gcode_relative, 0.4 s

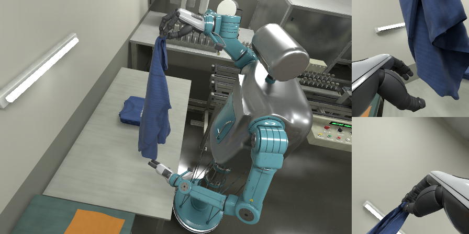R 441 40 926, 75 13 -64, 63 11 77, 0, tips 12 38 124, 22 48 125, 5 51 124. L 397 157 251, 41 -55 -73, -85 6 -53, 60, tips 15 -10 125, 21 -84 125, 4 -85 126. Base. Camera 342 680 1219, 1 -69 -73, -98 -15 13

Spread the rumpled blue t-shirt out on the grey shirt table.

T2 G91 G1 X-7.3 Y-14.9 Z-14.5 A-9.7 B8.6 C9.5 S59.9
